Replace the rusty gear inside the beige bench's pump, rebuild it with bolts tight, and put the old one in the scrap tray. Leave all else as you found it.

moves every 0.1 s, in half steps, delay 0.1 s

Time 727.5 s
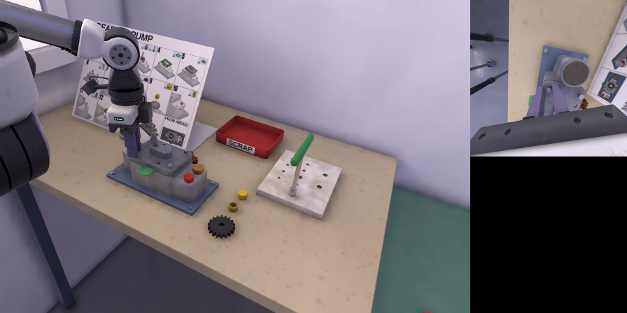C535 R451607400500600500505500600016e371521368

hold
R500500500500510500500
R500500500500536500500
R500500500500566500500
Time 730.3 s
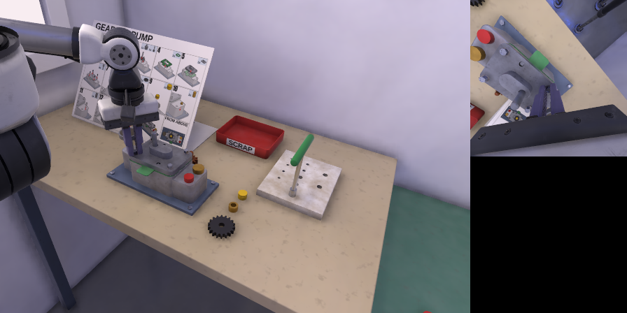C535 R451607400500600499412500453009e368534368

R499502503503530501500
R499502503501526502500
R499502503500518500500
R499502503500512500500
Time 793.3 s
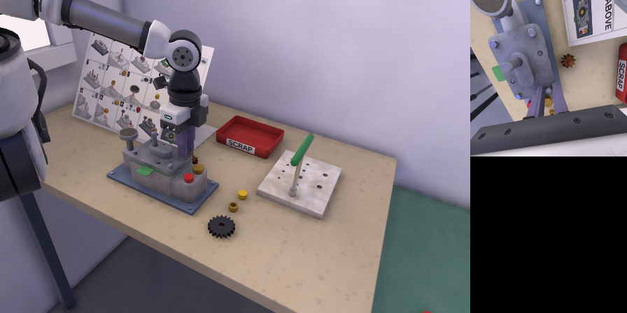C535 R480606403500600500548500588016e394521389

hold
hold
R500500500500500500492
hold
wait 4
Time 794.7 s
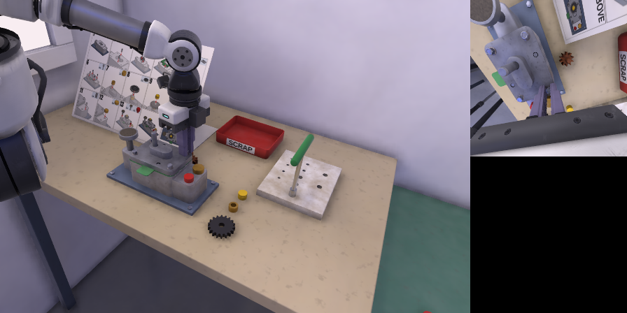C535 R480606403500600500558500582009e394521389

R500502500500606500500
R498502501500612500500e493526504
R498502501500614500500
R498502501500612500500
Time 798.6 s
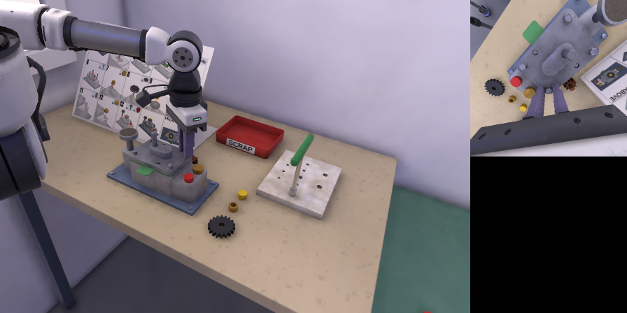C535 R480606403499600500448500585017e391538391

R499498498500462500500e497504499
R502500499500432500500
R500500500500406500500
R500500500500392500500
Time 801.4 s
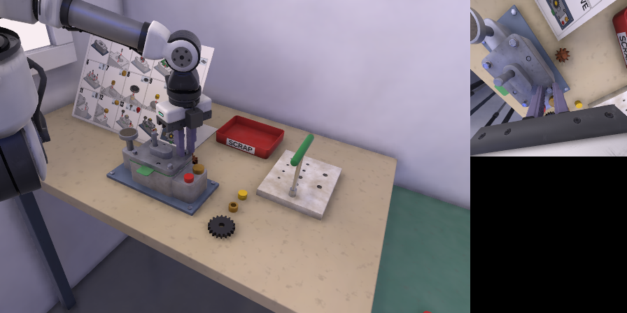C535 R479606403500600500569500572017e394522389

R500500500500472500500
hold
hold
hold
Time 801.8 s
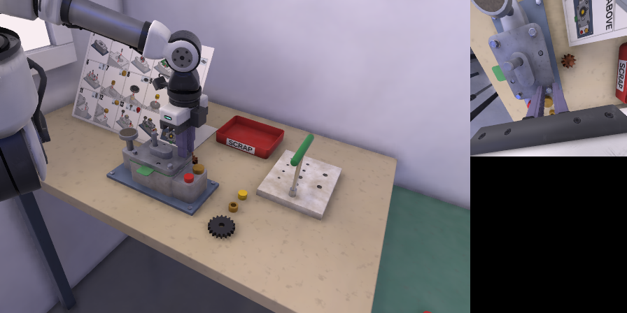C535 R480606403500600500548500588017e394520389

R500500500500500500491
hold
hold
hold
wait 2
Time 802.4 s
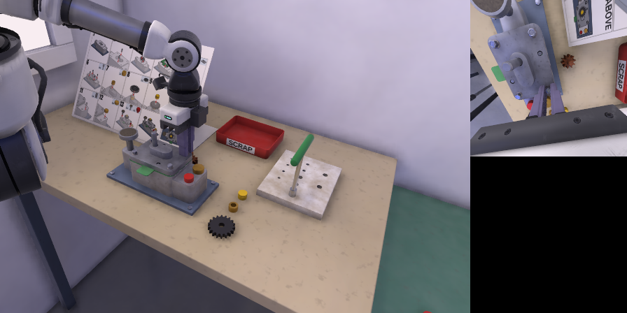C535 R480606403500600500548499588009e394520389

hold
R501502497
R501502497498514501500e499510503
R499502498498540501500
R499502498500570500500
R499502498500594500500
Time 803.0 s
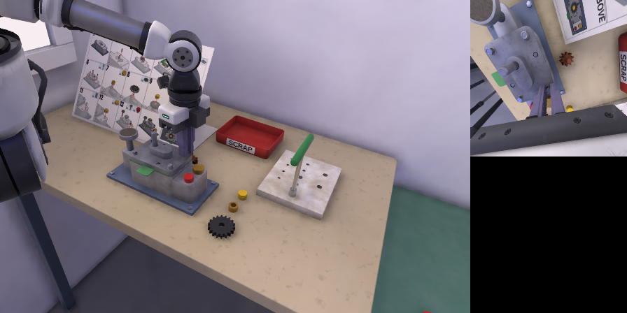C535 R480606403500600500562500578009e394522389

R499502498500608500500
R499502498500612500500
R499502498500614500500
R499502498498614501500
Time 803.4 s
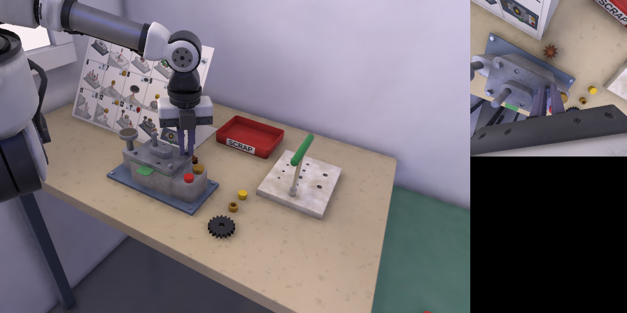C535 R480606403501600501599499516009e393525390

R499502498498614501500
R498502497500614500500
R496502498500614500500
R497502499500614500500
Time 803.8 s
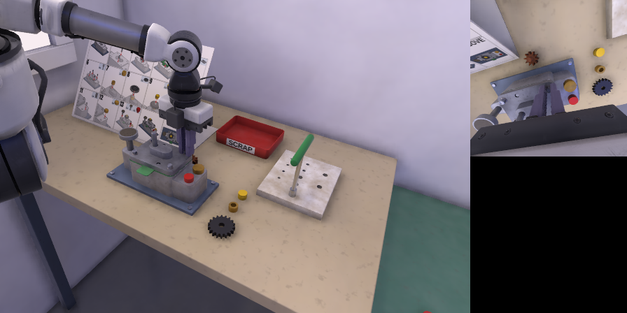C535 R480606403501600500580500440009e392528390

R497502499499614503500
R497502499499614503500
R497502499498614501500
R497502499500614500500
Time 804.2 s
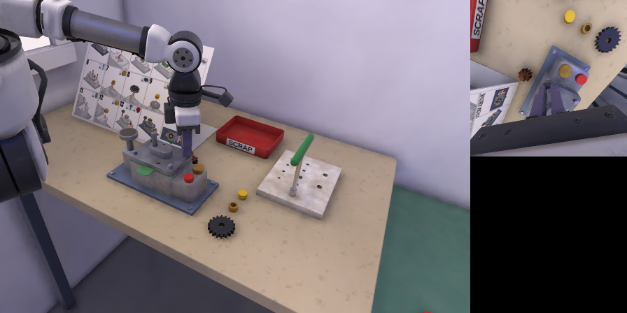C535 R480606403500600500514500401009e392531391

R496502500500614500500e494520501
R496502500500614500500
R496500500498614501500
R496500500501614502500
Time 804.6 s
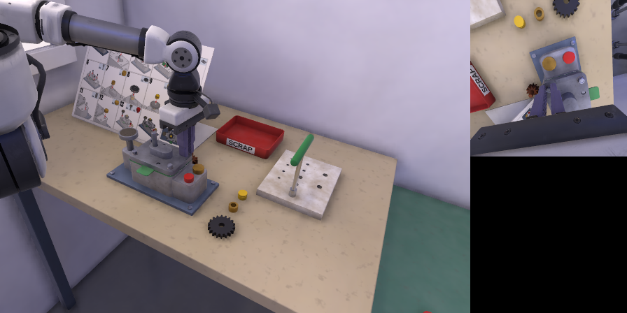C535 R480607403501600500439501421009e391534391

R497502502501612502500
R497502499501612502500
R498502501501614502500e498516501
R498502501501614502500
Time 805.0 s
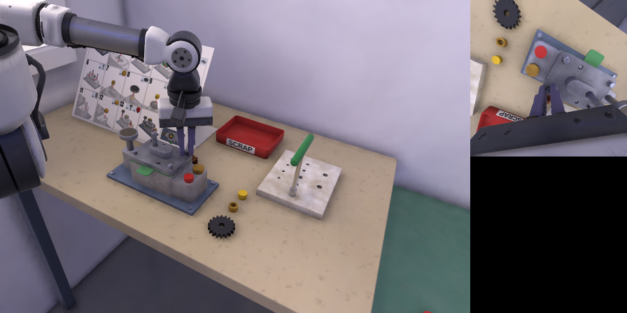C535 R480607403500600500401500487009e391536391

R498502501498614501500
R498502501498614501500
R498502501500604500500
R498500501502586499500
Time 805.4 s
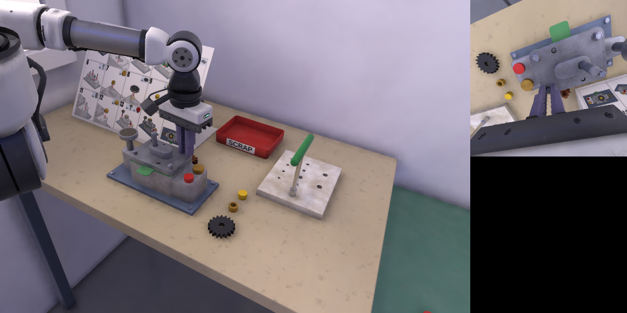C535 R480607403500600499422500562009e391538391

R498500501501558502500
R498500501501528502500
hold
hold
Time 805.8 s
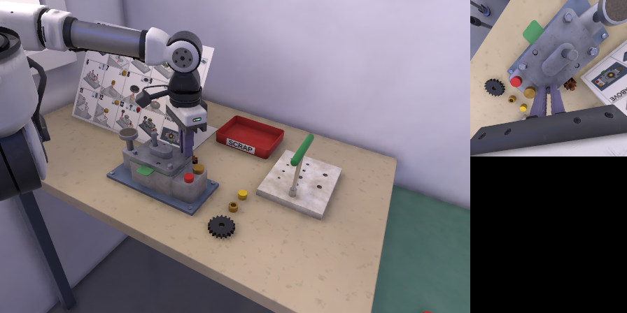C535 R480607403500600500448500585009e391539391

R500500500500500500507
hold
hold
hold
hold
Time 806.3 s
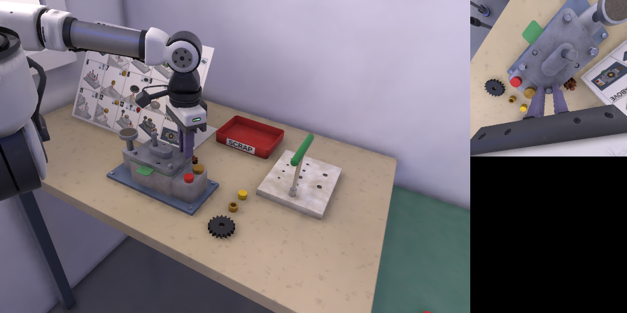C535 R480607403500600500448500585016e391539391

hold
R498500501500496500500
R500500500500474500500
R500498500500446500500
R502498499500418500500
R502500499500398500500
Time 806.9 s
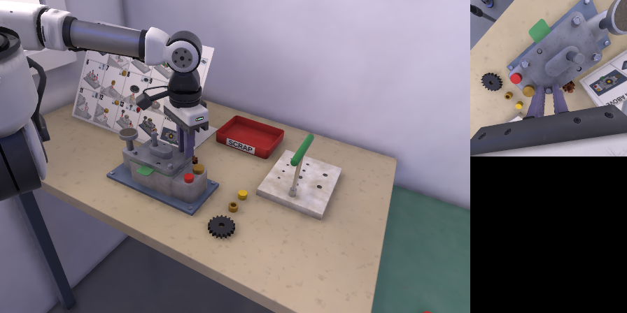C535 R480606403500600500434500575016e391538391

R500502500500390500500
R498500501500388500500e499498498
R498500501500386500500
R499500498500386500500
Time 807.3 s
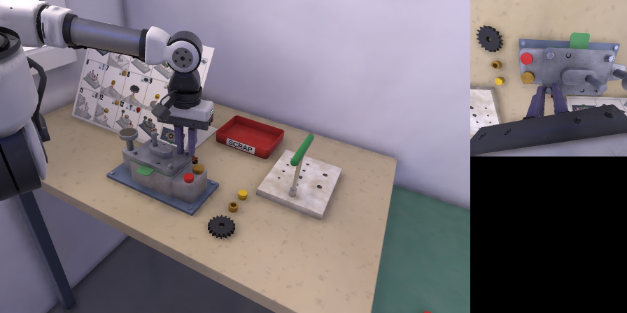C535 R480607403500600500401500510016e391536391

R500500500500388500500
R500500500500388500500
R500500500500388500500
R498500501500388500500
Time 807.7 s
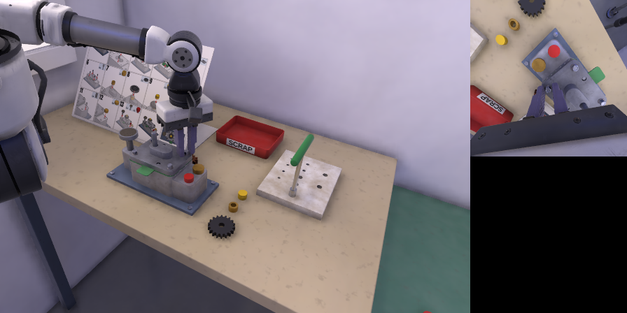C535 R480607403500600500423500436016e391534391

R500500500500388500500e500494500
R500500500502386499500
R502500499502386499500
R500500500500388500500
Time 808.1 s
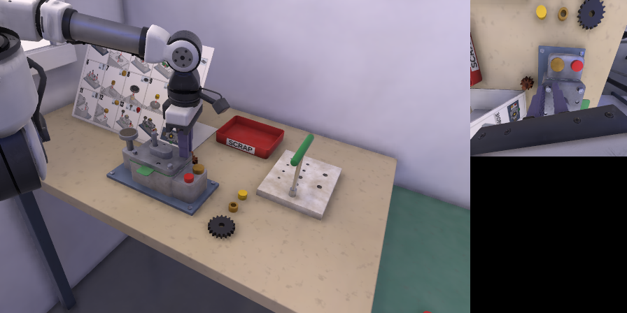C535 R480606403500600500492500400016e391532391

R500500500500388500500
R500500500500388500500
R500500500500388500500
R500500500500388500500
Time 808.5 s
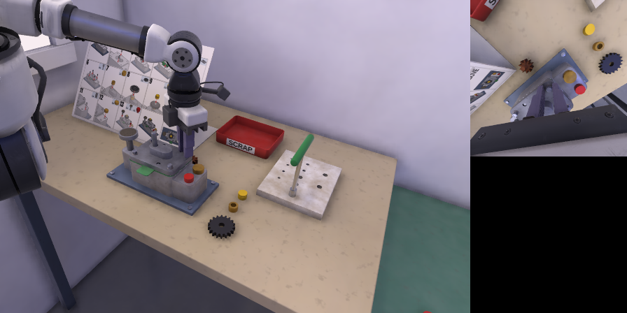C535 R479607403500600500565500424016e392529390

R501500502500386500500
R501498502500386500500e502490499
R501498502500388500500
R498500501500388500500
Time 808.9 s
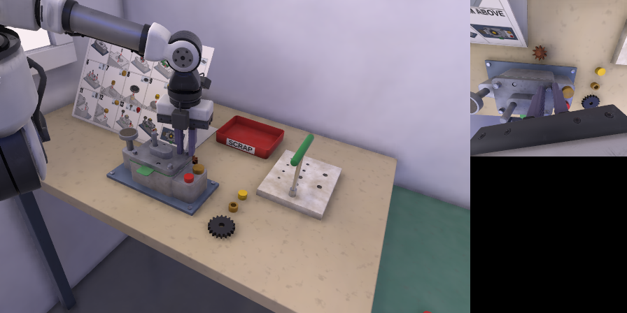C535 R480606403500600500600500494016e393526390

R500500500500388500500
R499500498500390500500
R500500500500404500500
R500500500500426500500
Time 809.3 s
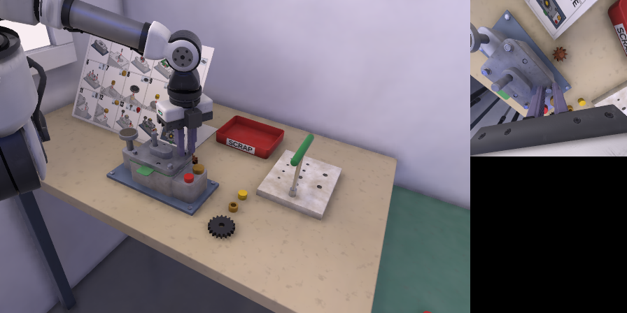C535 R480606403500600500575500566016e394523389

R502500499500458500500
R499500498500484500500
R500500500
hold
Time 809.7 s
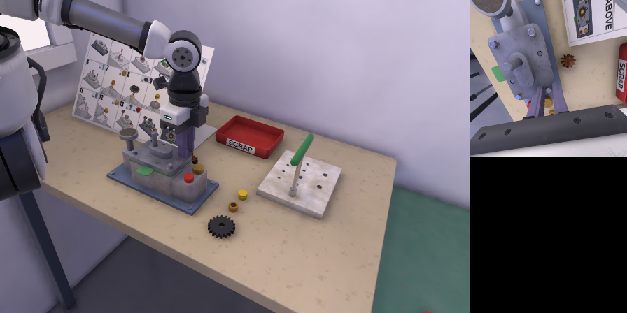C535 R480606403500600500548500588016e394521389

R500500500500500500484
hold
hold
hold
